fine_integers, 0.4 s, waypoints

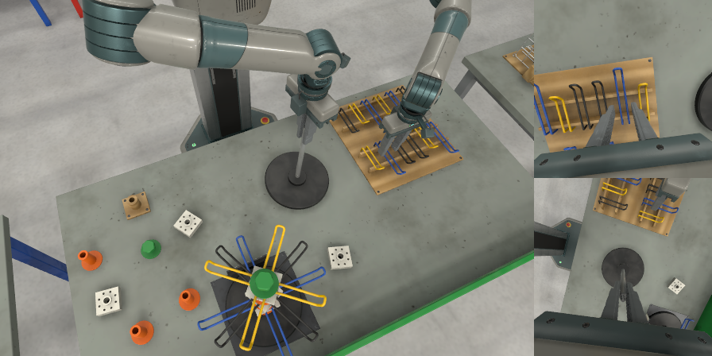R 555 29 236, 0 1 -100, 99 17 0, 14. L 592 325 51, 0 0 -100, 0 -100 0, 38. Base. Camera 975 -267 944, -43 20 -88, 40 92 1
55465,2925,23555,-20264,-23956,-56,1354,59245,32546,5118,31407,-44,-46,3774,0,0,0

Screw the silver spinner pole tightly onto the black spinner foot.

55419,2892,23563,-18906,-25035,-26,2454,59263,32510,5120,31414,34,-1,3774,-52,58,3
